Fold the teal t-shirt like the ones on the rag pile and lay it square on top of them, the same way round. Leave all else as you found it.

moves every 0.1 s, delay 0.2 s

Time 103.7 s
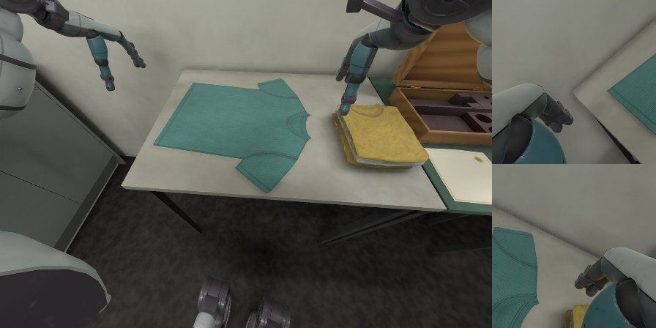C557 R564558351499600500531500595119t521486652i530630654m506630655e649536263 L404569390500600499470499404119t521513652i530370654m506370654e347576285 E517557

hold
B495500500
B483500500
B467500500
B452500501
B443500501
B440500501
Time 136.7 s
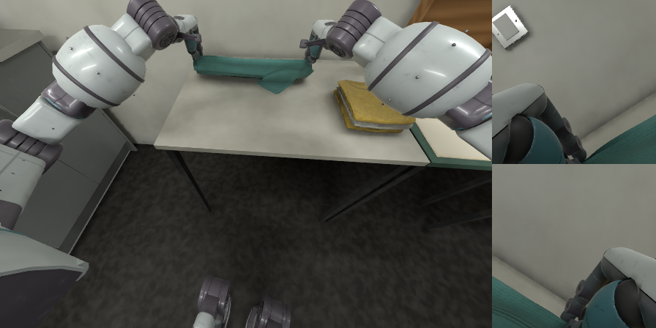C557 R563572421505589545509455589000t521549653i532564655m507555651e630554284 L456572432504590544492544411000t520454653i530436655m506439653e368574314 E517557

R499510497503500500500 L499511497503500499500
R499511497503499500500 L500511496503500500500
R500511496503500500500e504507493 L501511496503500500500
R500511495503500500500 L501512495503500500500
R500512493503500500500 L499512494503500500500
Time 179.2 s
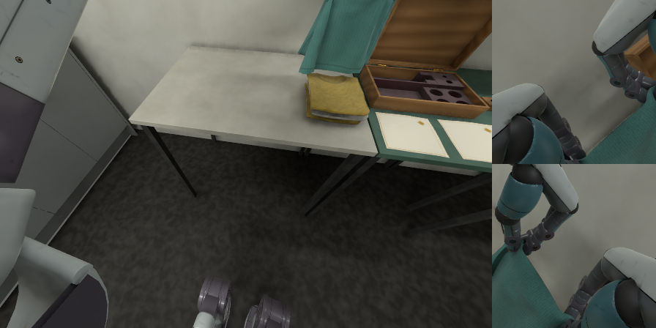C557 R608524423502598518466484593000t526548654i529570654m507564654e632507282 L572525428503599516465516408000t520455653i529438655m507439654e456486345 E517557

R502510492502500500500 L502509491502500500500e495499500
R500509487 L500509487e492496499
R498508483502500500500 L499508483502500500500e489496499
R497507478502500499500 L496507479502500499500e487496500
R496508476503499499500e519503475 L495507476502500499500e484495499
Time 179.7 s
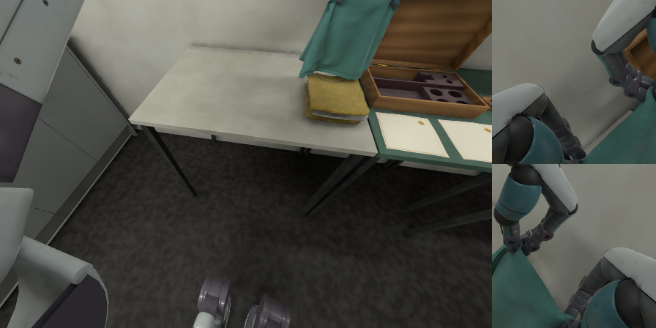C557 R609529418502598520467481592000t526548654i529570655m507564654e638511277 L573530424503598519465519408000t520455653i529438655m507439654e455487346 E517557

R495509475503499500500 L495508476502500500500
R495509475 L495510476503500500500
R495512476502500500500 L496513476
R496514477503500500500 L496514477502500500500
R496516477503500500500 L497515477502500500500e492498499
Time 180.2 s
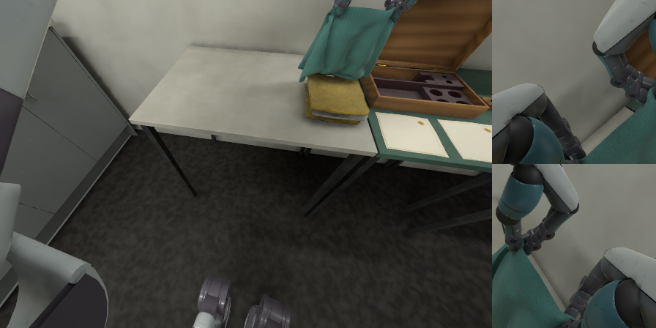C557 R607533407503597525466477591000t526548654i529570655m507564654e647513265 L571534412504597524466524409000t520455653i529438655m507439654e447485346 E517557

R497516476502500500500e514507475 L497516476503500500500e493498499
R497517476502499500500e513506475 L497517476503500500500e493500500
R497517476503499500500 L496518477503500500500e493503501
R497518478503500500500t500532486 L497518478503500500500t505468487e496503501
R497519480503500500500 L498518480502500500500e498503501
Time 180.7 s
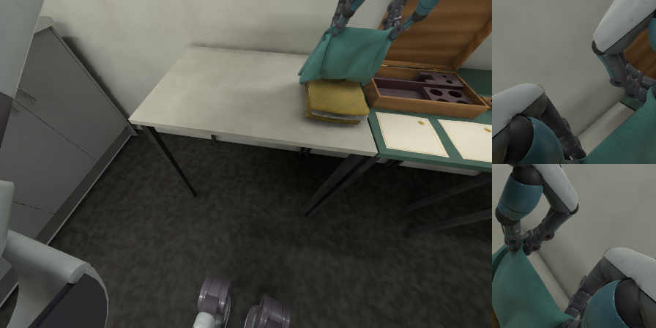C557 R605541395504595531466473590000t526548654i529570655m507564654e654518252 L569542401505596529466529411000t520455653i529438655m507439654e442485346 E517557

R497517482 L498516482502500500500e499502501
R498516483502500500500 L497516483502500500500e499503501
R498513484502500500500 L498515484502500500500
R497514485502499500500 L498514485502500500500
R498512486502499500500 L498512487502500500500
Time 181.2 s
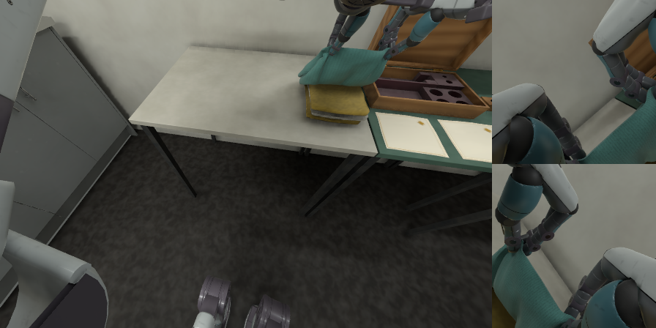C557 R604550386505593535466468588000t526548654i529570655m507564654e659522241 L567551391505594534466534412000t520455653i529438655m507439654e440486346 E517557

R498513487502500500500 L498513487502500500500
R499512488502500500500 L498512489502499500500
R498511490502500500500 L499511489e504502501
R498510491 L499510491502500500500e503499500
R499509492501500500500 L499510491
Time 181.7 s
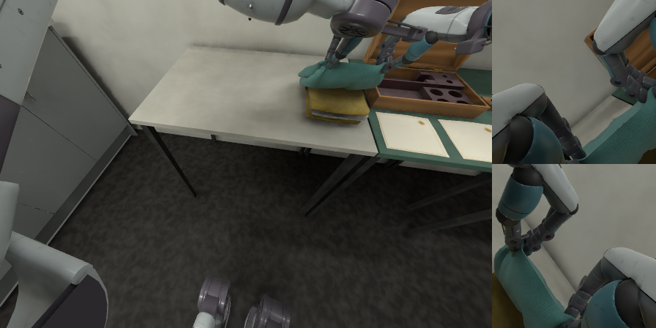C557 R603556379505592539465465587000t526548654i529570655m507564654e661526234 L566557385506593537466537413000t520455653i529438655m507439654e441489347 E517557

R499509492501500500500 L499509493501500500500
R499507494 L499508494501500500500
R499506495501500500500 L499507495
R499505496 L499506495501500500500
R499504497501500500500
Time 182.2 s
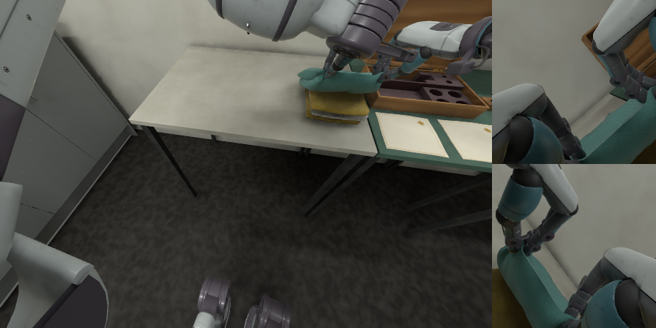C557 R602560376505591541466463586000t526548654i529570655m507564654e662528230 L566562381506592540466539414000t520455653i529438655m507439654e442490347 E517557

hold
hold
hold
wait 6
R500502497500499499500 L500503498501500500500
R500505495501499499500 L500506495
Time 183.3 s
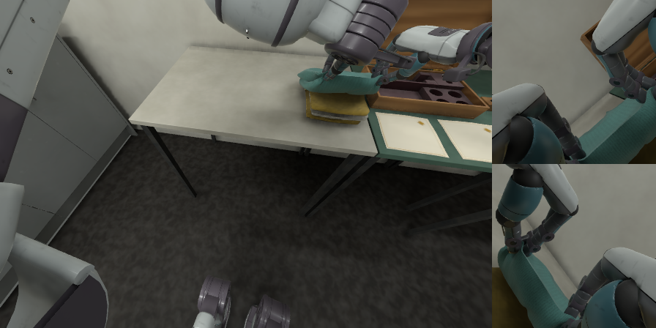C557 R602562375505591542466462586000t526548654i529570655m507564654e663529228 L566563380506591540466540415000t520455653i529438655m507439654e442491348 E517557

R499508492 L499509492501500500500
R499510491502500500500 L499510491502500500500
R499511490502500500500 L499511491e505503501
R499513490502500500500 L499512490502500499500e506504501
R498513489502500500500 L499513490503500499500e507504501
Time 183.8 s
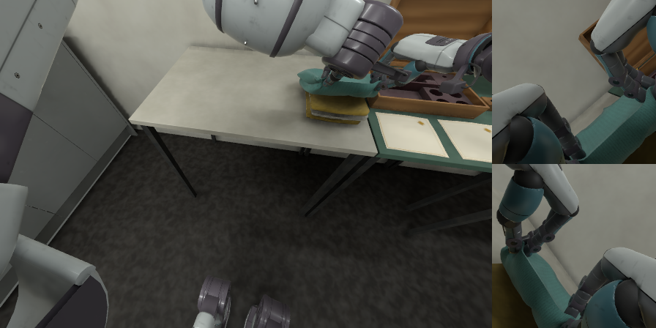C557 R602565372506590544465461585000t526548654i529570655m507564654e663530226 L565566377506590542466542416000t520455653i529438655m507439654e443493348 E517557

R498513489502500500500 L498514490
R499513490502500500500 L498513491502500500500
R499512491503500499500 L499512490502500500500
R499512492 L499512491502500500500
R498511492502499500500 L500511492502500500500
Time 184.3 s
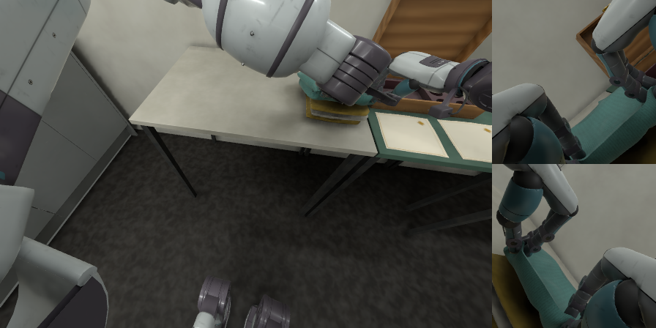C557 R601572367506588547465458584000t526548654i529570655m507564654e664534220 L565573372507589546466545417000t520455653i529438655m507439654e445495349 E517557

R499510493502500500500 L499511493502500500500
R499509494502500500500 L499510494502499500500e507504501
R499508495e501500495 L499508496502499500500e507502501
R500506496501500500500 L500506497e505500500
R500503498 Le502500500
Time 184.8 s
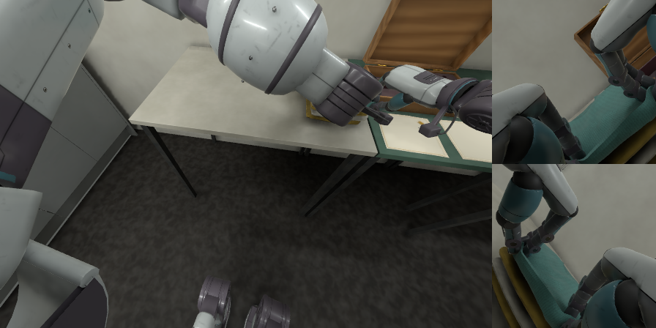C557 R600577363507586550464455582000t526548654i529570655m507564654e665537215 L564578369507587549467548419000t520455653i529438655m507439654e448499350 E517557

hold
hold
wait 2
R500500500 L500500499
R501499500t499522490i500487494m500497497 L500498499500501500500t504477491i500513494m499503497
R501497500t497500497i500503498m499512500 L500497499t502498498i501490501m498487500
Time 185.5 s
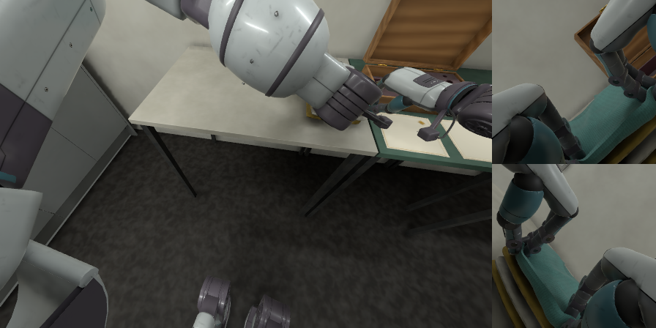C557 R600577363507586551465454582000t526548654i529571655m507564654e665536214 L564578368507586550467549419000t520455653i529438655m507438654e449498350 E517557

R500496500t496482500i501515500m499516500 L500496500t501515500i500478500m499476501
R500496500t496478501i500517501m500522501 L500496499t501519501i499475500m500480501
R500497499t497477501i500517501m500517501 L500496499t500520502i499480499m500482501
R500498499t499490500i500506500m500510501 L500497499t500509500i500491499m500492500
R500497499t500498500m500503500 L500498499t500502500i500498500m500496500
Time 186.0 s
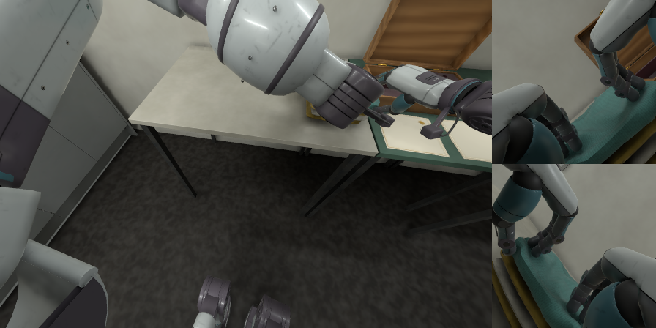C557 R600575362507586551465455582032t522532653i530585655m506583654e665536214 L564576368508586550466549420032t521468653i530416655m506417654e449497350 E517557

R500498499 L500498499
R500498498i500499500m500499500 L499499499t500499500m500501500
L499499498
R499498498 L500499497
R499497496 L500497496
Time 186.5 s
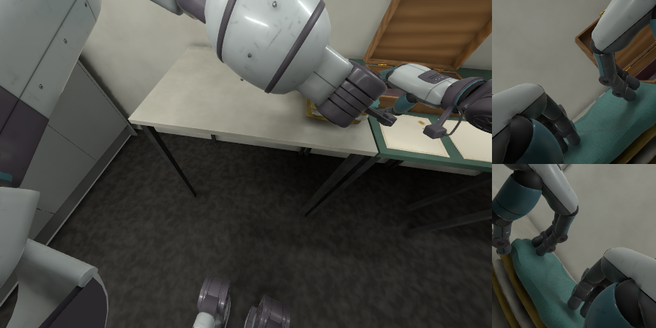C557 R600575362507586551465455582041t521527653i530589654m506589654e665535213 L564575367508586550466549420041t521473653i529411655m506411655e448497350 E517557

R499495494 L499496495499500500500
R499493493 L499493493
R498490491498500500500 L499490491498500500500e500490497
R499487490496500500500 L499486490497500501500
R499484490495500501500 L498482490495500501500
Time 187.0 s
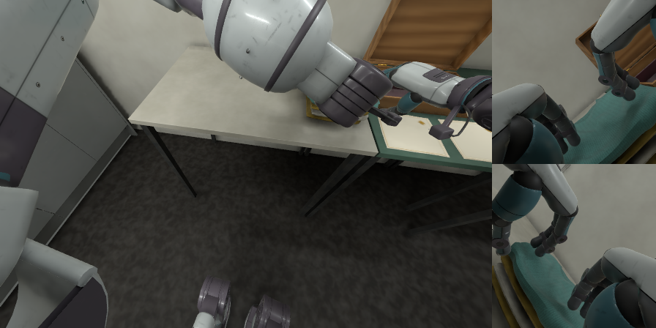C557 R600572359507586551464455582041t521527653i530588654m506588655e665535212 L564573364508587549466548419041t521472653i529411655m506412654e448496349 E517557

R500484493493503502500 L496481495493500501500
R502483498492506504500 L493480501492500501500
R503483500491507504500 L489480506491500500500e475490496
R506484500491507504500 L484481509491500500500e470490495
R507484499491506504500 L480481511491500500500e467491494
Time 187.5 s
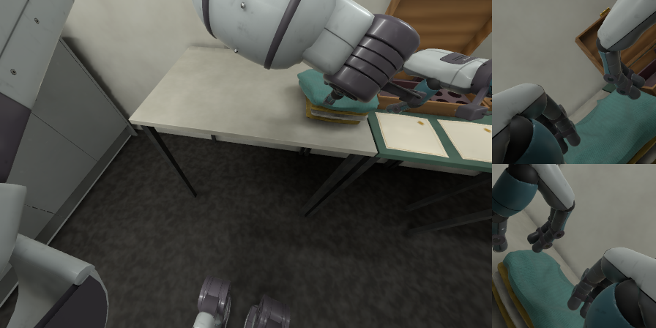C557 R600565356505591541471462588041t521527653i530588654m506588655e665531211 L562565362506592540466539415041t521472653i529411655m506412654e443491348 E517557

R509485498491506504500 L476482511491501501500e463495494
R510486497492506503500 L474482513492501500500e461496493
R511487497492506503500 L472485514492500500500e461496492
R512488497493506503500 L471486514493500500500
R511489497494505502500 L471487514494500501500
